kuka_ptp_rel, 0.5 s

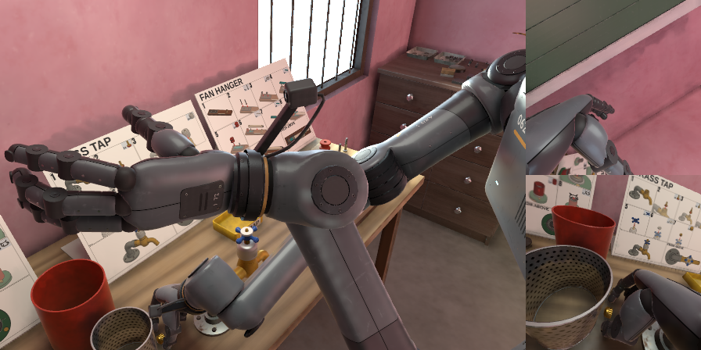R joints 60 -4 -71 38 21 -69 125, 682 77 21, 19 25 -95, 64 -76 -7, 18, tips 17 22 123, 26 70 125, 6 44 75, -13 40 67. L joints 26 13 -8 123 -33 -60 128, 621 245 540, 93 -33 17, -33 -94 -2, 96, tips 17 13 122, 29 -106 123, 6 -107 125, -18 -107 121. Torso joints 698. Base. Camera 408 544 721, 14 -82 -55, -98 -17 0

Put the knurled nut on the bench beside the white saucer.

R: PTP_REL {A1 0.94, A2 -0.30, A3 -2.90, A4 -1.43, A5 2.69, A6 1.32, A7 0.99}
R: GRIP(18.8)
L: PTP_REL {A1 0.01, A2 0.00, A3 0.04, A4 -0.15, A5 0.02, A6 0.10, A7 0.05}
